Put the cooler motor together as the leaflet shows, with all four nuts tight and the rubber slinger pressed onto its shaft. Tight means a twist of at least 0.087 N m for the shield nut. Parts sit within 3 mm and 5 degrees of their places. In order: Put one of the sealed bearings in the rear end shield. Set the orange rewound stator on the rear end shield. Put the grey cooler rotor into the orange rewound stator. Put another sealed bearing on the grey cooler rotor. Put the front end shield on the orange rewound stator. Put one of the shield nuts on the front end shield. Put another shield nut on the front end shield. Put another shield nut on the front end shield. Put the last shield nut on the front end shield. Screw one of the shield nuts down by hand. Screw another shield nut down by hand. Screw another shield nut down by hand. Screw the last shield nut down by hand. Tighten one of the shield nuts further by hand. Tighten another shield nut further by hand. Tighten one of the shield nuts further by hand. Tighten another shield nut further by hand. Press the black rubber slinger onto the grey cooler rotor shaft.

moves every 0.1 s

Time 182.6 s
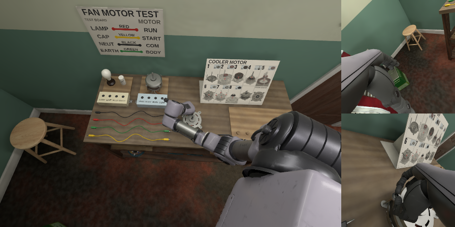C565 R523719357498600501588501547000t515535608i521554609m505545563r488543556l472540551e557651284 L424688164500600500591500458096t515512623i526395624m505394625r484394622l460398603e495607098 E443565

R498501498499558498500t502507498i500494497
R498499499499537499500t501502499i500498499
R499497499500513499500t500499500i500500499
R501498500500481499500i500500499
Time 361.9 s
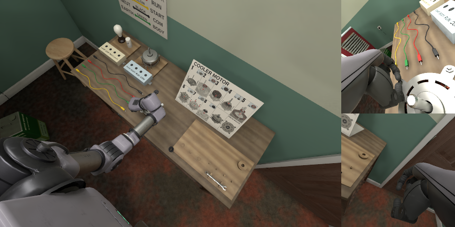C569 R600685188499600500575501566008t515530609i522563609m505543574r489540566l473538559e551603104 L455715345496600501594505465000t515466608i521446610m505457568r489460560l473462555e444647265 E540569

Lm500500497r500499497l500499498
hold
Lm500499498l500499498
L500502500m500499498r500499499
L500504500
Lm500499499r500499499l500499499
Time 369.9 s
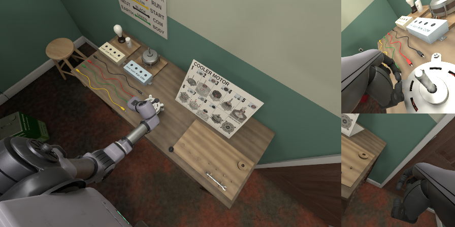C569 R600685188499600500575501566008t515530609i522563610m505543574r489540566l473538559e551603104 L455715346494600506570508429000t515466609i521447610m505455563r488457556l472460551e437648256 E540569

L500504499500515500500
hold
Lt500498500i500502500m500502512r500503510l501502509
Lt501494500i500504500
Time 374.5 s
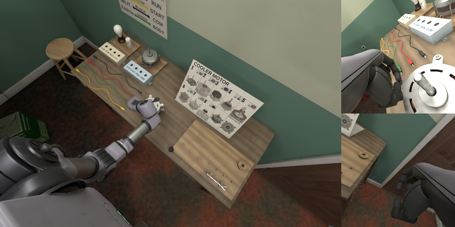C569 R600685188499600500575501566008t515530609i522563609m505543574r489540566l473538559e550603104 L455715346494600506576508436000t514463607i521449608m505457570r489460562l473462556e438648257 E540569

L499505499499511500500m500500497r500500497l500500498
L499505499499513500500m500500497l500500498
L499506499500514501500
L499506499500515501500t504481490m500500497r500499498l500499498
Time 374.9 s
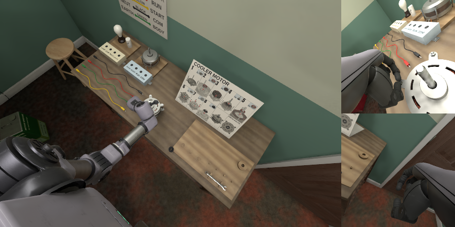C569 R600685188499600500575501566008t515530609i522563609m505543574r489540566l473538559e551603104 L455715346495600507564508423000t515463607i521448609m505457566r489460559l473462554e434648254 E540569

L498506499499515500500
L499506500499515500500
L499506500500514501500m500499499r500499499l500499498
L499506499500509501500
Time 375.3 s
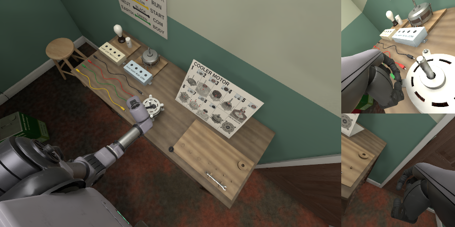C569 R600685188499600500575501566008t515530609i522563609m505543574r489540566l473538559e551603104 L455715346496600508546509412000t516463607i521448609m505456564r488459557l473461552e428648252 E540569

hold
Lm500499499r500499499l500499500
L499506499499500500500
hold
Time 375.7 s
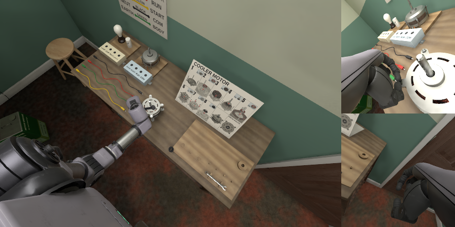C569 R600685188499600500575501566008t515530609i522563609m505543574r489540566l473538559e551603104 L455715346496600508544508410000t516463607i521448609m505455563r488457556l472460551e428648251 E540569

hold
Lt502485493i499514491
Lt501495498i500505497
Lt500501500i500499500
hold
L499505499t500501501
Lt500502501i500498501
Lt500504502i500496502
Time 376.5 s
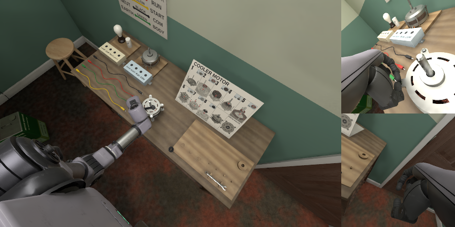C569 R600685188499600500575501566008t515530609i522563609m505543574r489540566l473538559e551603104 L455715346497600507544508410000t516464605i521448607m505455562r488457556l472460551e428648252 E540569

Lt500509503i501489502m500501503r500501503l500501502
Lt500511504i501486503m500502507r500502506l500501504
Lt500508504i501490503m500501508r500503507l500501504
L500501500500499500500t499501501i500498501m500501507r500501506l500501505
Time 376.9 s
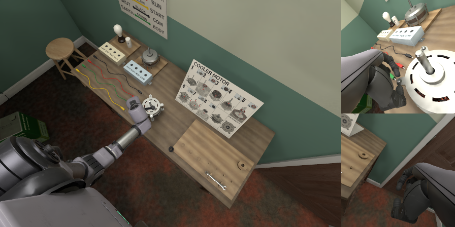C569 R600684188499600500575501566008t515530609i522563609m505543574r489540566l473538559e551603104 L455717346496600507544508410012t516473609i522436610m505457569r489460561l472461555e428648252 E540569

L500498501500492500500t500497500m500500505r500500504
L500497500500485500500t500496500l500501503
L501497499500482500500r500500502l500501502
L501498499500483500500t500499500
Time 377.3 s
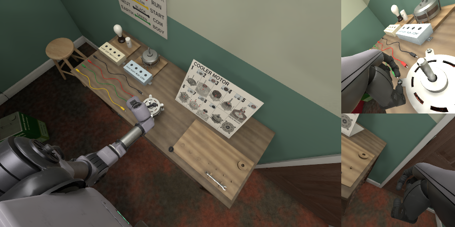C569 R600684188499600500575501566008t515530609i522563609m505543574r489540566l473538559e551603104 L454716346496600506559508420008t515470609i522437610m505457574r489460565l473462559e432648254 E540569

L501499500500489501500
Lm500500501
L500500500500499500500
hold
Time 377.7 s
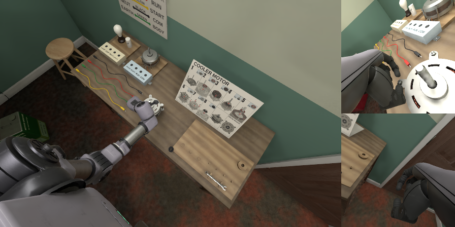C569 R600685188499600500575501566008t515530609i522563609m505543574r489540566l473538559e551603104 L455715346495600506567508426008t515470609i522437610m505457574r489460566l473462559e435648255 E540569

L500499500
L500494500
L501488503500503500500
L511485515500515500500
